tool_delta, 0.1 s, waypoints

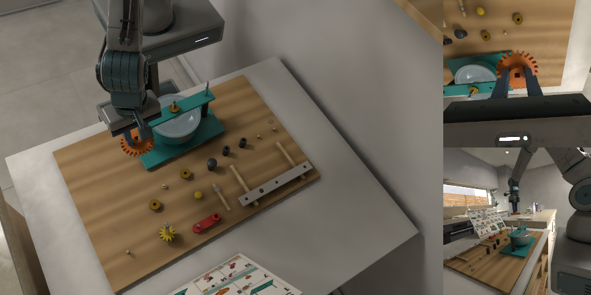R -119 718 423, 0 100 -1, -85 -1 -53, 27. Base. Camera 954, 9 87 49, 99 -11 0

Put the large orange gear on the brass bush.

R490473499500499501473 B500500501
